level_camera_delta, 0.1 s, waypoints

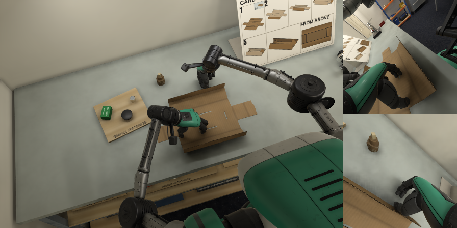R 40 1057 720, 8 94 -34, -25 35 90, 18, tips 15 31 124, 23 64 126, 6 64 126, -10 40 66, -22 39 60. L -21 1066 514, 0 100 1, -96 0 -27, 65, tips 15 -5 124, 24 -85 125, 6 -86 124, -10 -41 65, -21 -39 59. Base. Camera 1082, -8 87 49, 100 10 0

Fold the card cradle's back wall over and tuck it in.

R507483476505500501502t500497500i500500500m500500500r500500500l500500499 L498520500499499500497t500497501i500500501m500500500r500500500l500500500 B500499500
